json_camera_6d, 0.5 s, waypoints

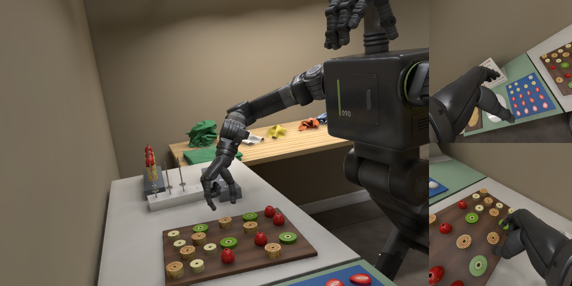R 24 172 996, 29 95 -11, -89 22 -40, 30, tips 15 16 124, 15 78 125, 7 44 74, -10 40 66, -21 39 60. L 229 -165 534, 13 96 23, 92 -21 33, 96, tips 15 12 123, 21 -106 124, 4 -106 125, -13 -107 122, -28 -104 102. Base. Camera 480, -13 -96 -23
{"right": {"position": [0.024, 0.172, 0.996], "rotation": [0.354, -0.215, -0.910, -0.890, 0.222, -0.399], "gripper": 0.030, "thumb": [0.015, 0.016, 0.124], "index": [0.015, 0.078, 0.125], "middle": [0.007, 0.044, 0.074], "ring": [-0.010, 0.040, 0.066], "little": [-0.021, 0.039, 0.060]}, "left": {"position": [0.229, -0.165, 0.534], "rotation": [-0.361, -0.170, 0.917, 0.923, -0.205, 0.326], "gripper": 0.096, "thumb": [0.015, 0.012, 0.123], "index": [0.021, -0.106, 0.124], "middle": [0.004, -0.106, 0.125], "ring": [-0.013, -0.107, 0.122], "little": [-0.028, -0.104, 0.102]}, "base": [0.000, 0.000, 0.000]}

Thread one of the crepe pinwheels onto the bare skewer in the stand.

{"right": {"position": [0.025, 0.185, 0.984], "rotation": [0.363, -0.217, -0.906, -0.885, 0.224, -0.408], "gripper": 0.030, "thumb": [0.015, 0.016, 0.124], "index": [0.015, 0.078, 0.125], "middle": [0.007, 0.044, 0.074], "ring": [-0.010, 0.040, 0.066], "little": [-0.021, 0.039, 0.060]}, "left": {"position": [0.229, -0.165, 0.535], "rotation": [-0.361, -0.169, 0.917, 0.923, -0.205, 0.326], "gripper": 0.096, "thumb": [0.015, 0.012, 0.123], "index": [0.021, -0.106, 0.124], "middle": [0.004, -0.106, 0.125], "ring": [-0.013, -0.107, 0.122], "little": [-0.028, -0.104, 0.102]}, "base": [0.000, 0.000, 0.000]}
